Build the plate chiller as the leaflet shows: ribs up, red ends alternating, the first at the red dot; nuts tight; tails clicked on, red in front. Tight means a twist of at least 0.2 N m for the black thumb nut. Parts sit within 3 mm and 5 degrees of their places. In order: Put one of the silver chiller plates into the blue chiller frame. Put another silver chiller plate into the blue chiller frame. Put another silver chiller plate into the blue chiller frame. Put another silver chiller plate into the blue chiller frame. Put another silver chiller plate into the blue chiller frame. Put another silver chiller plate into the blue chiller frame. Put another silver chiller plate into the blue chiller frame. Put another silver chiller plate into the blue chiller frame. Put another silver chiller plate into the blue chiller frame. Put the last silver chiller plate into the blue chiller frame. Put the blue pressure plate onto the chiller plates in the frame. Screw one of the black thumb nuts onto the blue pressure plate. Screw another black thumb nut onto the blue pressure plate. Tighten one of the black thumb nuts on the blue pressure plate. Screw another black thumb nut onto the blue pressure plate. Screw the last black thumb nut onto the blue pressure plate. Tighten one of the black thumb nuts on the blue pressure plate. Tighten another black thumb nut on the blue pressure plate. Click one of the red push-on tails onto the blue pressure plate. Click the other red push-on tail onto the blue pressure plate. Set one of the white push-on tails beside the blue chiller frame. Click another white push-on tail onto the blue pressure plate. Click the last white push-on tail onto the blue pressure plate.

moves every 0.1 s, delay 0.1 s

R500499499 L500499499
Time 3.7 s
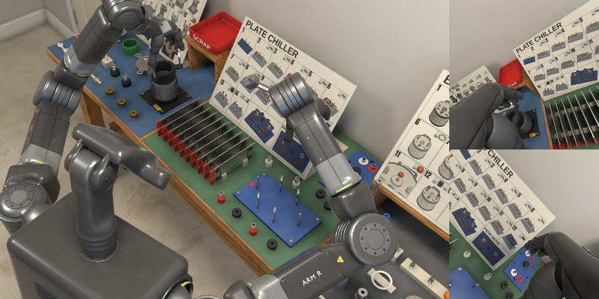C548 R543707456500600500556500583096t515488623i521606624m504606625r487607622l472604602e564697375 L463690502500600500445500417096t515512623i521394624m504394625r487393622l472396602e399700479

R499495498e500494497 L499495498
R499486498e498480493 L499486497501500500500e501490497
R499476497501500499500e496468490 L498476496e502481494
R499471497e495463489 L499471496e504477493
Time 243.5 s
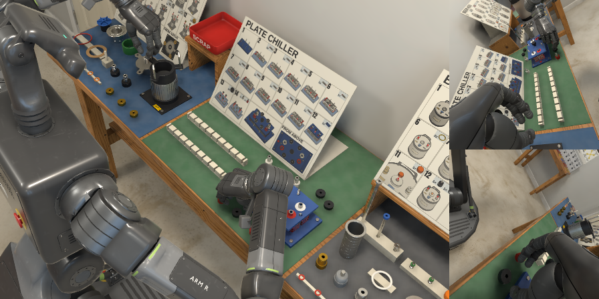C548 R508758440513597522413500550037t515521624i524573626m506573625r490540566l479539559e511727347 L446707531500600500413500549014t515468624i524439626m506439625r490460566l478460559e354685545

R500519499
R500517499
R500513499
R500509499
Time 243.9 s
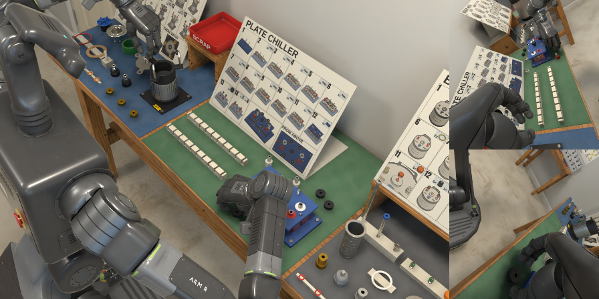C548 R508766440512597522413500549037t515521624i524573626m506573625r490540566l479539559e510729346 L446707531500600500413500549014t515468624i524439626m506439625r490460566l478460559e354685545

R500506499
R500504499
hold
hold
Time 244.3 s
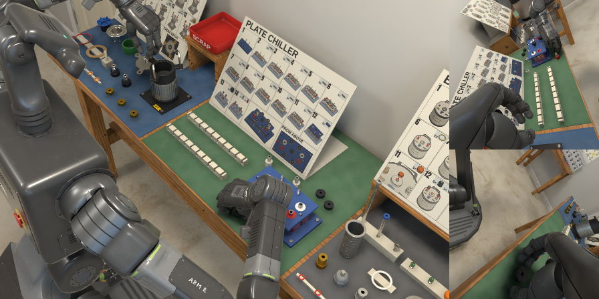C548 R508768440512597522413500549037t515521624i524573626m506573625r490540566l479539559e509730346 L446707531500600500413500549014t515468624i524439626m506439625r490460566l478460559e354685545

hold
Rt500506500i500494500m500496500
hold
Rt500506500m500496500
Rt500505500i500494500m500496500
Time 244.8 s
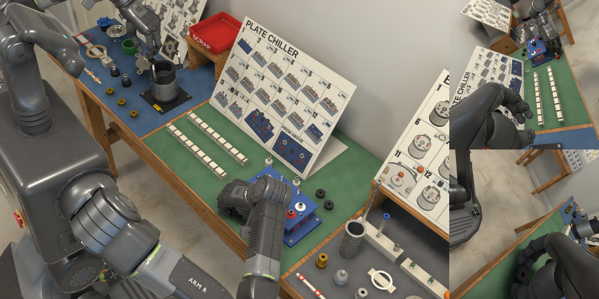C548 R508768440512597522413500549027t515526624i524567626m506569625r490540566l479539559e509730346 L446707531500600500413500549014t515468624i524439626m506439625r490460566l478460559e354685545

Rt500504500i500494500m500496500
Rt500504500i500494500m500496500
Rt500501500m500496500
Rt500499500i500499499m500495500
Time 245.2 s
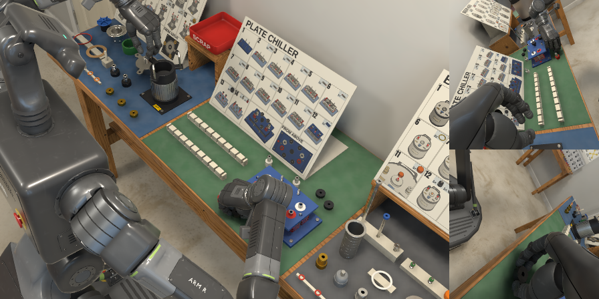C548 R508768440512597522413500549021t515529625i524564626m506565625r490540566l479539559e509729346 L446707531500600500413500549014t515468624i524439626m506439625r490460566l478460559e354685545

Rt500504499i499496499m500499500
Rt501512497i499493498m500498499r500500498l500500499
Rt502518495i499491498m500496498r500500497l500500497
Rm500494497
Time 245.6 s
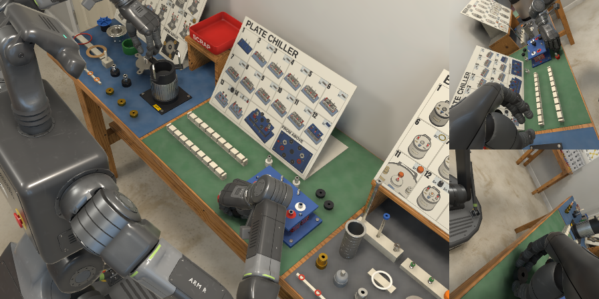C548 R508768440512597522413500549018t515530624i524562626m506564625r490540564l479539558e509729346 L446707531500600500413500549014t515468624i524439626m506439625r490460566l478460559e354685545

Rr500500497
Ri498491497m499493497r500500497l501501498
R500492500l501501498
R500479500t502516495r500500497l501501498
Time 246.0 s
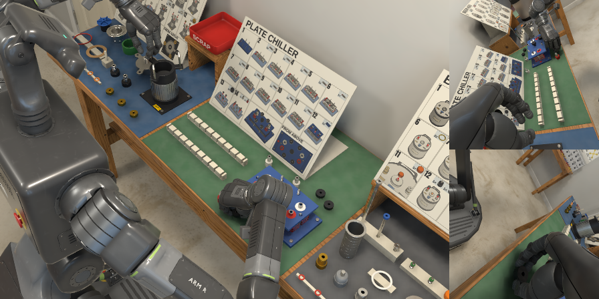C548 R508768440512597522413500549017t515530624i524562626m506563625r490540561l479540555e509729346 L446707531500600500413500549014t515468624i524439626m506439625r490460566l478460559e354685545

R501463501l500500498
R501451501t502517495i499490497r500501497l500500498
R505449504500504500500l500500498
R513456509499510501500r500501498l500501498
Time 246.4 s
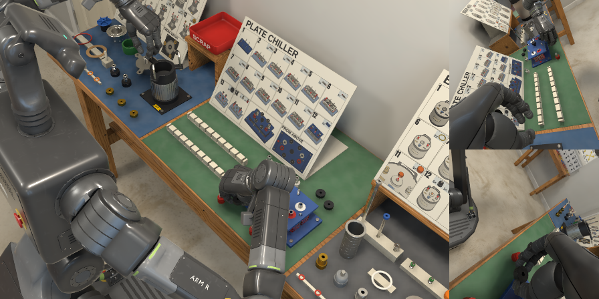C548 R509750441513597522414500551017t515531624i525561626m506563625r490541558l479540553e514724349 L446707531500600500413500549014t515468624i524439626m506439625r490460566l478460559e354685545

R522470514499515502500
R528485517499518502500
R529495518498520502500m500493497r500501499l500501499
R529499518498521502500
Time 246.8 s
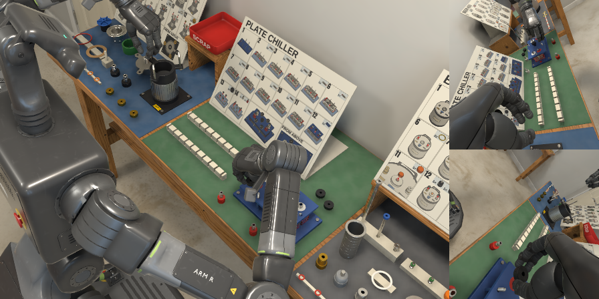C548 R520742447515598516429499570017t515531624i525561626m506563625r490541557l478541551e517722355 L446707531500600500413500549014t515468624i524439626m506439625r490460566l478460559e354685545

R530500519499520501500
R530502518499520501500
R527503517499519501500
R525507515499518501500
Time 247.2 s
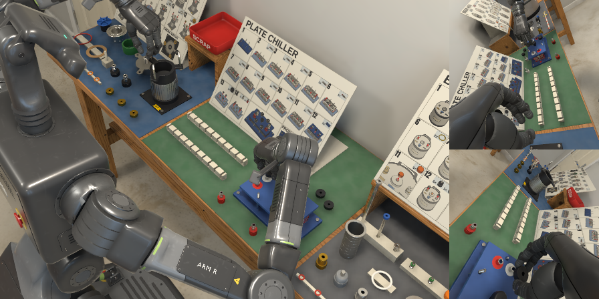C548 R532743455516598510452499588017t515531624i525561626m506563625r490542556l478542551e519722362 L446707531500600500413500549014t515468624i524439626m506439625r490460566l478460559e354685545

R520509512499514501500
R513508508499509500500
R506505503500505500500
R502503500
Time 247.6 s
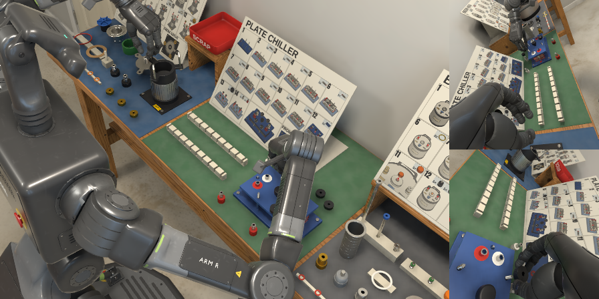C548 R538747459516599506465500594017t515531624i525561626m506563625r490542556l478542551e519723365 L446707531500600500413500549014t515468624i524439626m506439625r490460566l478460559e354685545

R500502499
hold
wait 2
R499500498
R498501497502500499500
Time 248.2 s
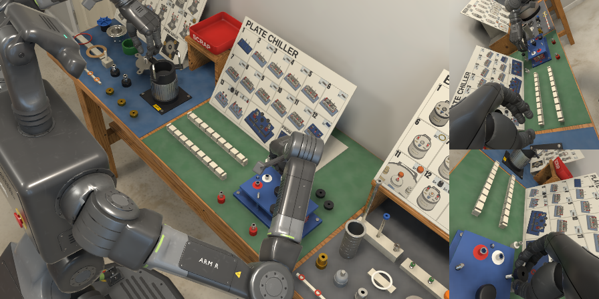C548 R538747459516599506466500594017t515531624i525561626m506563625r490542556l478542551e519724365 L446707531500600500413500549014t515468624i524439626m506439625r490460566l478460559e354685545

R498501497
R499501498501500500500
R500502499
R499504499
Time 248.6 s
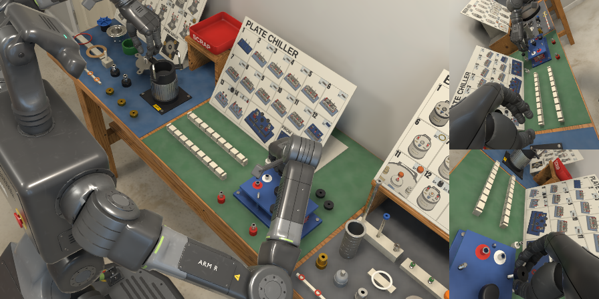C548 R538748458516598508466498594017t515531624i525561626m506563625r490542556l478542551e518724363 L446707531500600500413500549014t515468624i524439626m506439625r490460566l478460559e354685545

R499504499
R499505499
R500507499
R500496499
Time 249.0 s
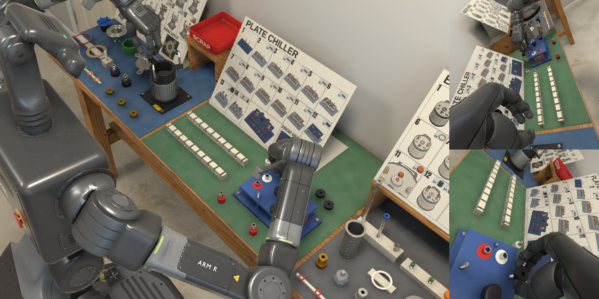C548 R538751458516598508466498594017t515531624i525561626m506563625r490542556l478542551e517725363 L446707531500600500413500549014t515468624i524439626m506439625r490460566l478460559e354685545

hold
hold
hold
hold
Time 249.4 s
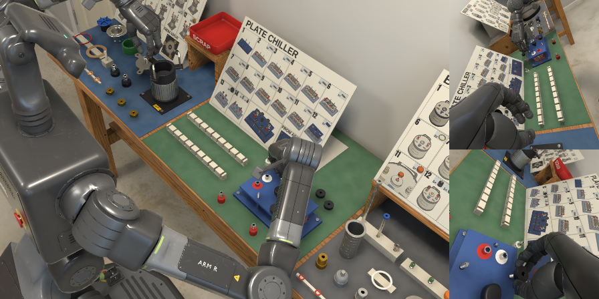C548 R538749458516598508466498594017t515531624i525561626m506563625r490542556l478542551e518725363 L446707531500600500413500549014t515468624i524439626m506439625r490460566l478460559e354685545

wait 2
R500497500501500501500
R501497500502500501500
R501498501
R500501501i497490497m501493498r499501500
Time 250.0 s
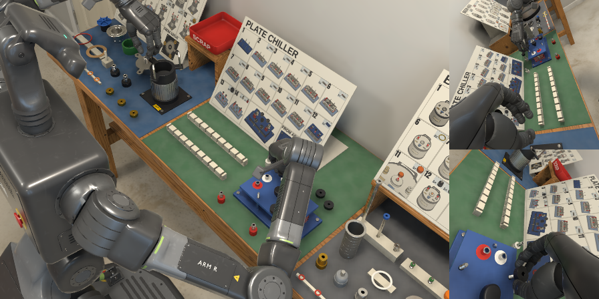C548 R538749458515598509466496594017t515531624i525561626m506563625r490542556l478542551e518725363 L446707531500600500413500549014t515468624i524439626m506439625r490460566l478460559e354685545

R498500500
R497500498
R498501497
R499501496
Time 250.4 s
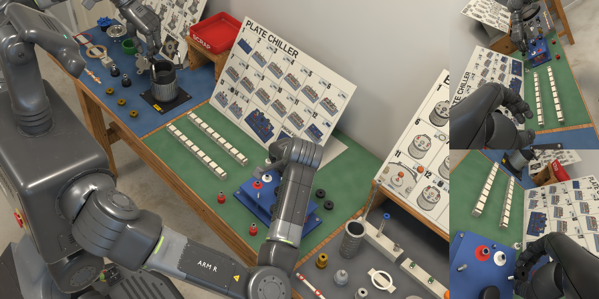C548 R537749459515598509466496594017t515531624i524561626m507564625r490543556l478542551e518725363 L446707531500600500413500549014t515468624i524439626m506439625r490460566l478460559e354685545

R501501496
R502501497
R503500499
R502499501
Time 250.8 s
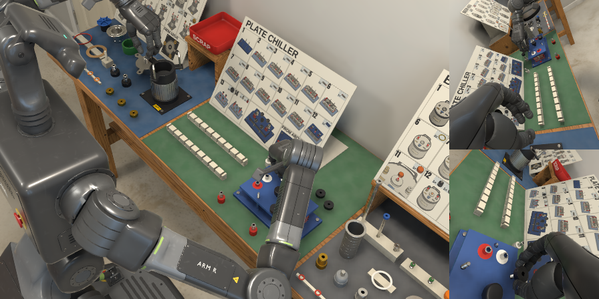C548 R538750458515598509466496594017t515531624i524562626m507564625r490543556l478542551e517725362 L446707531500600500413500549014t515468624i524439626m506439625r490460566l478460559e354685545

R501499502500500500500
R500499502
R498499502
R498499500
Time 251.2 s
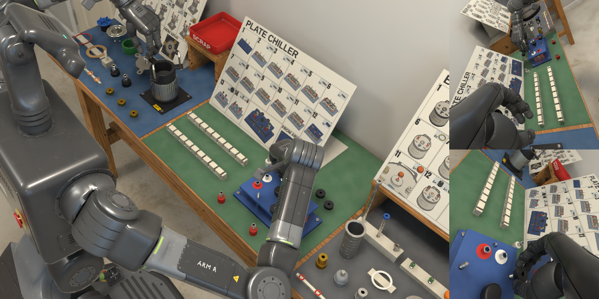C548 R538750458515598509466497594017t515530624i524561626m507563625r490543556l478542551e518725363 L446707531500600500413500549014t515468624i524439626m506439625r490460566l478460559e354685545

R498499499
R499500498
R500502499
R501504499
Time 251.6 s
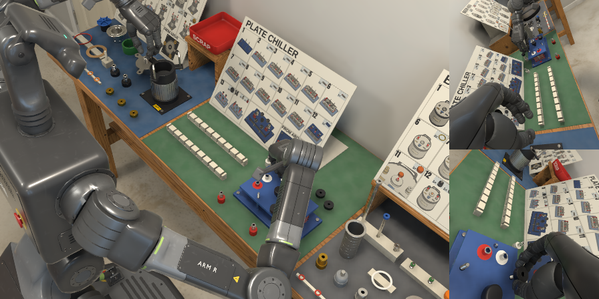C548 R538750458515598509466496594017t515530624i524561626m507563625r490543556l478542551e517725363 L446707531500600500413500549014t515468624i524439626m506439625r490460566l478460559e354685545

R501505500
R500505500
R500504500
R500504499
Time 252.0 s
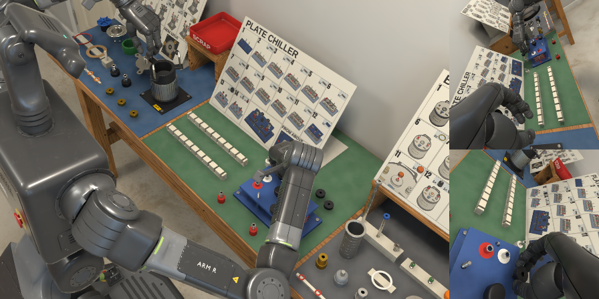C548 R538752458515598509466496594017t515530624i524561626m507563625r490543556l478542551e517726363 L446707531500600500413500549014t515468624i524439626m506439625r490460566l478460559e354685545

hold
hold
R501500500497500505500t501514496i499492498m499495498
R503499501494500510500t500505499i499497499m500498499
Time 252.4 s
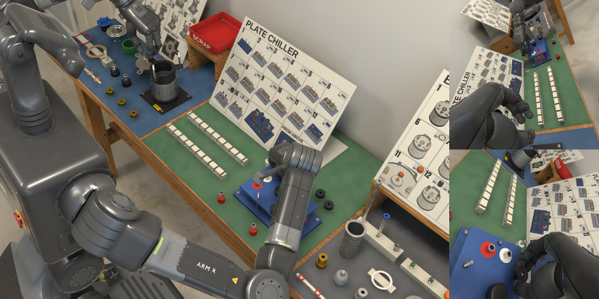C548 R538753458515598509466496594017t515530624i524561626m507563625r490543556l478542551e517726363 L446707531500600500413500549014t515468624i524439626m506439625r490460566l478460559e354685545

R503499502493499511500t500499500i500501500m500501500
R502499502494499509500t500499500
R497500500t500499500i500502500m500502500
R492500496499500502500t500498500i500502500m500503500
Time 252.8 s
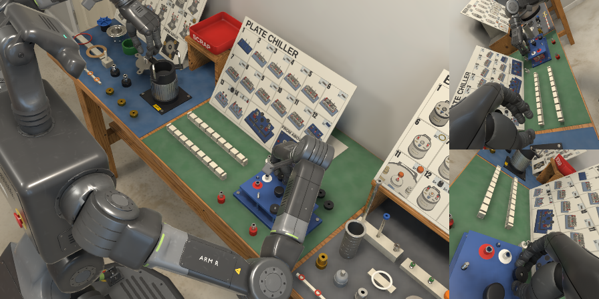C548 R538753459500600500465500594021t516527625i524563626m507564625r490543556l478542551e519725369 L446707531500600500413500549014t515468624i524439626m506439625r490460566l478460559e354685545

R493499490t500497500i500506500m500505500r500500501l500500501
R500498488t500497499r500499502l501498503
R517498496t500499499m500502500r500498506l501497504
R529499508r500499504l500499503
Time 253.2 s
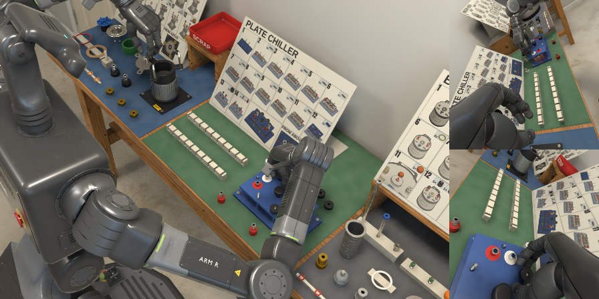C548 R537753456500600500465500594031t515524624i524568626m507572626r490542558l478541553e519725367 L446707531500600500413500549014t515468624i524439626m506439625r490460566l478460559e354685545

R520499519t500501500i499499499m499495499l500499502
R501500522r500500502l500500502
R479499509
R468498491r500500502l501500502
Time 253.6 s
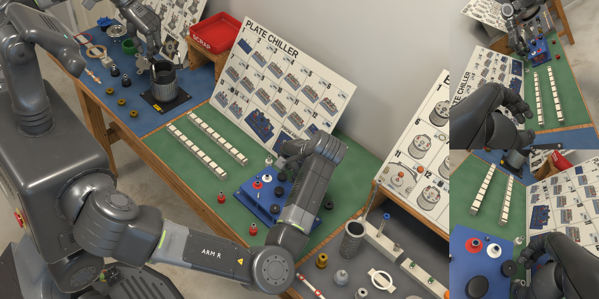C548 R542753463499600500465500594028t515525624i523568625m506569625r490541562l478539556e519724375 L446707531500600500413500549014t515468624i524439626m506439625r490460566l478460559e354685545

R479498478r500500502
R496499477t508504500r500500502l501500502
R521499489t504504500r500500502
R532500505t501501500l500500502
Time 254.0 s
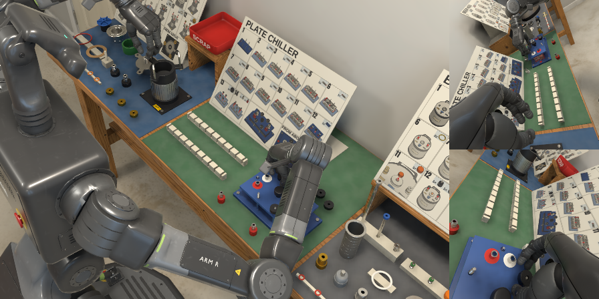C548 R537752456500600500465500594030t515525624i523568625m506572626r490541564l479539558e518725367 L445707531500600500413500549014t515468624i524439626m506439625r490460566l478460559e354685545

R522500517m500494499r500499501
R502500520t499500500i499494499m500498500r500499501
R479499510i500498500
R468498493
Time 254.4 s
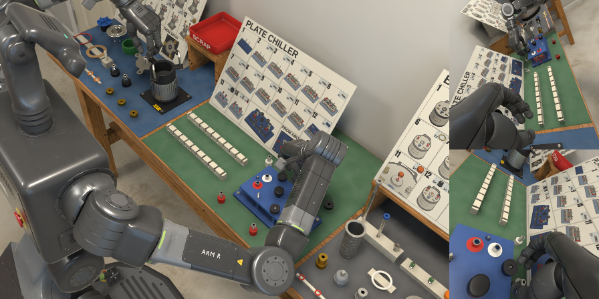C548 R542753462499600500465500594028t515525624i523568625m506568625r490540566l478539560e519725374 L446707531500600499413500549014t515468624i524439626m506439625r490460566l478460559e354685545

R479498478
R496499476t508505500
R519499489
R530500505t501501500i500501500
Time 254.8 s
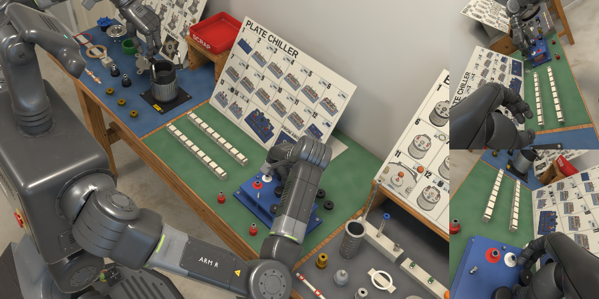C548 R536752455500600501465500594030t515525624i524568625m507572627r490540566l478539560e518725367 L445707531500600500413500549014t515468624i524439626m506439625r490460566l478460559e354685545

R521500518
R503500522i499495499
R479499511e499501502
R468498494
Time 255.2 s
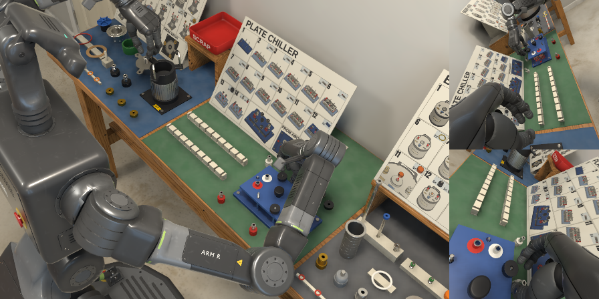C548 R542753463499600500465500594028t516526624i524569625m506568626r490540566l478539560e519724374 L446707531500600500413500549014t515468624i524439626m506439625r490460566l478460559e354685545

R479498479
R496499477t508506500
R521499488
R532500505t501501500
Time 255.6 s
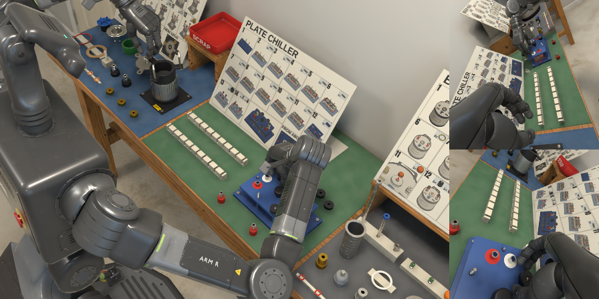C548 R536752456500600500465500594030t515525625i524568625m506571626r490540566l478539560e519724367 L445707531500600500413500549014t515468624i524439626m506439625r490460566l478460559e354685544

R522501517
R502501520t499500500m500498499
R479500509
R470497493
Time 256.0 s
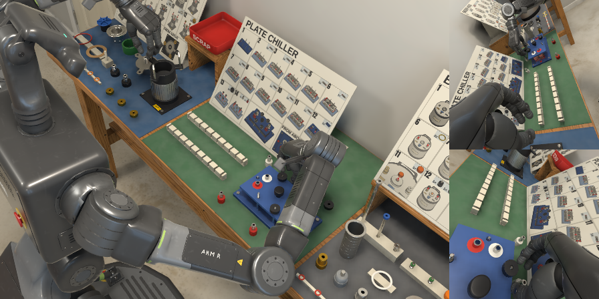C548 R542753462499600500465500594028t515526625i524568625m506568625r490540566l478539560e519724374 L446707531500600499413500549014t515468624i524439626m506439625r490460566l478460559e354685545

R480498480
R497499478t507505499
R520499491
R531500507t501501500m500499500
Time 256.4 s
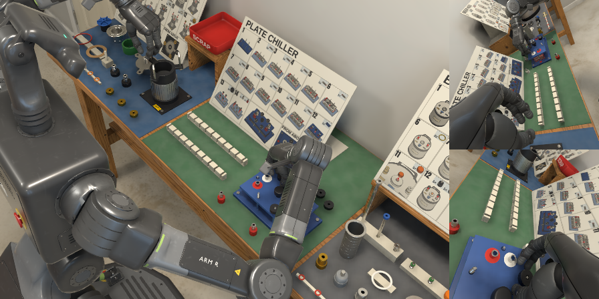C548 R536753456500600500465500594030t515525624i524568625m507572626r490540566l478539560e518725367 L445707531500600500413500549014t515468624i524439626m506439625r490460566l478460559e354685544

R522500519
R503500521
R479500509
R468498492
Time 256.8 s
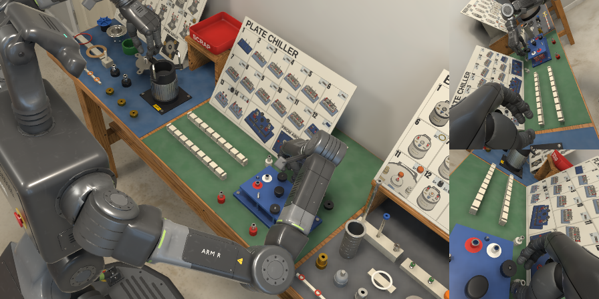C548 R542753463499600500465500594028t516526624i524568625m506568625r490540566l478539560e519724375 L446707531500600500413500549014t515468624i524439626m506439625r490460566l478460559e354685545

R478499479t501500500
R495499477t509504500
R519499489t505505499
R530500505t501501500
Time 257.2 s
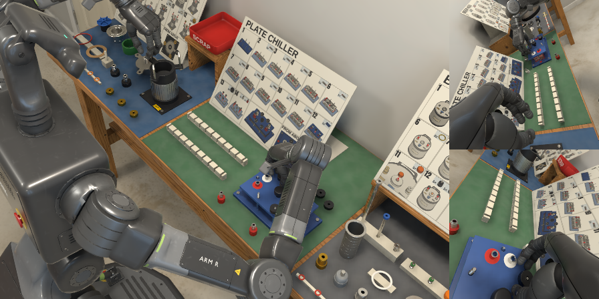C548 R536753456500600500465500594030t515525625i524568625m507571626r490540566l478539560e518725368 L445707531500600500413500549014t515468624i524439626m506439625r490460566l478460559e354685544

R521500517
R503500521
R480499510t499500500
R469498494
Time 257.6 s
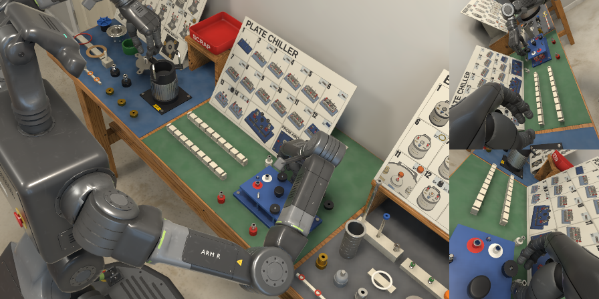C548 R542753463499600500465500594028t516525625i524568625m506568625r490540566l478539560e519725374 L446707531500600500413500549014t515468624i524439626m506439625r490460566l478460559e354685545

R479499479e497502474
R496500477t508506500
R520500490t505505499
R531500507t501501500
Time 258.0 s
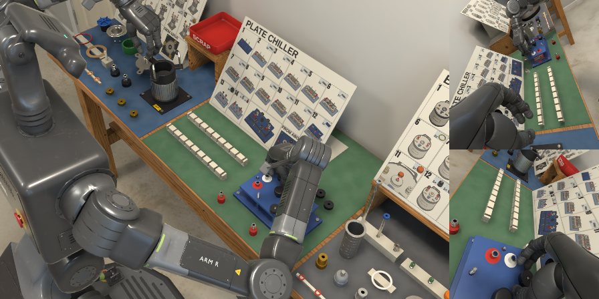C548 R536753456500600500465500594030t515525625i524568625m507571626r490540566l478539560e518725367 L445707531500600500413500549014t515468624i524439626m506439625r490460566l478460559e354685545

R521500519
R502499521
R479497509
R468496492
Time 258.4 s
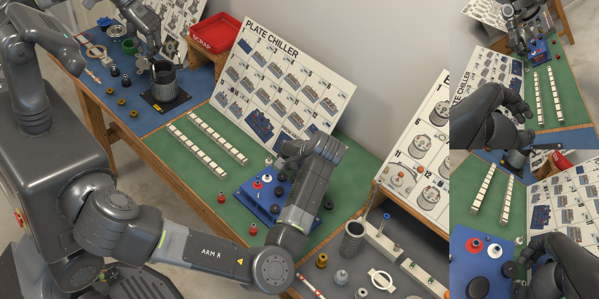C548 R542753463499600500465500594028t515525625i524568625m506568625r490540566l478539560e519724374 L446707531500600499413500549014t515468624i524439626m506439625r490460566l478460559e354685545

R479498478
R497500476t509506500
R521500489
R531501507t501501500
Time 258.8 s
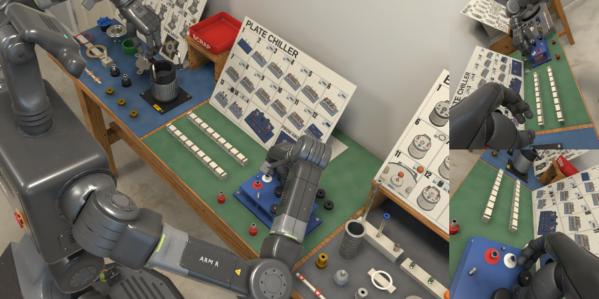C548 R537753456500600500465500594030t515525625i524568625m507572626r490540566l478539560e518725367 L445707531500600500413500549014t515468624i524439626m506439625r490460566l478460559e354685544

R522501520
R502501522
R479500510t499500500
R468499493
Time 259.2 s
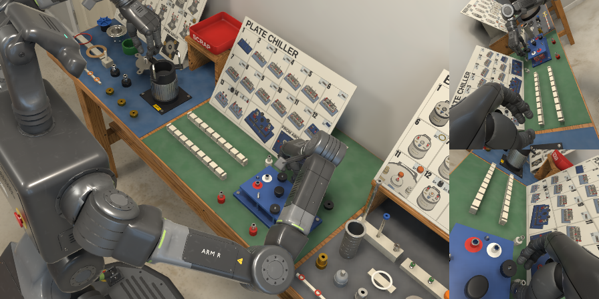C548 R542754463499600500465500594028t516526625i524568625m506568625r490540566l478539560e519725375 L446707531500600499413500549014t515468624i524439626m506439625r490460566l478460559e354685545

R479499478
R496498476t510504500
R518498487t507506499
R529499503t502502500
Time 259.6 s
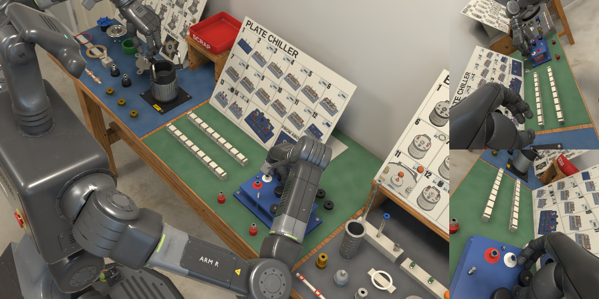C548 R537753456500600500465500594030t515525625i524568625m507571626r490540566l478539560e518725368 L445707531500600500413500549014t515468624i524439626m506439625r490460566l478460559e354685544

R520499516t499500500
R502499520
R479499508
R469498492e497504481
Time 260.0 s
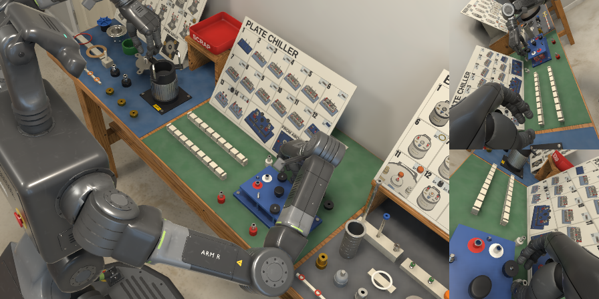C548 R542753462499600500465500594028t515526624i524568625m506568625r490540566l478539560e519725374 L446707531500600499413500549014t515468624i524439626m506439625r490460566l478460559e354685545

R479499478
R494500476t507505500
R504500482t503503500
Rt501500500
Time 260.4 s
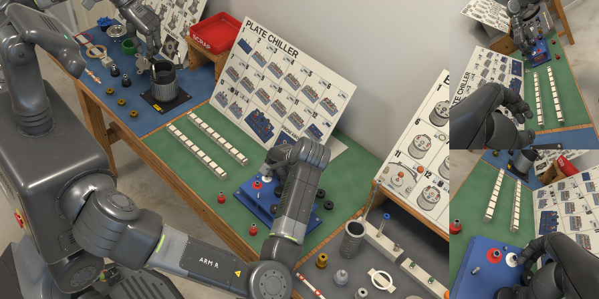C548 R535753455500600501465499594028t514527624i524568625m507572626r490540566l478539560e518725365 L445707531500600500413500549014t515468624i524439626m506439625r490460566l478460559e354685545

hold
Rt502497500m499494498
R504501497t502496500m499493498
R519501503m499492498
